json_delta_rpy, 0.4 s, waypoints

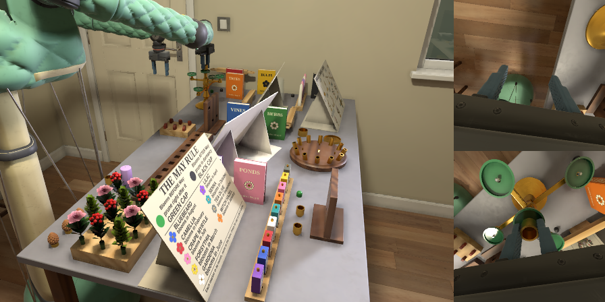R 939 145 240, 0 0 -100, 99 11 0, 26. L 743 303 208, 0 -1 -100, 40 -92 1, 69. Base. Camera -333 -1381 750, 61 64 -47, 73 -69 0

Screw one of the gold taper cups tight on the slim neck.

{"right": {"position": {"x": 0.8, "y": -2.1, "z": -1.0}, "rotation": {"roll": 0.0, "pitch": 0.2, "yaw": 53.1}, "grip": 0.37}, "left": {"position": {"x": -0.1, "y": -0.3, "z": 6.1}}}
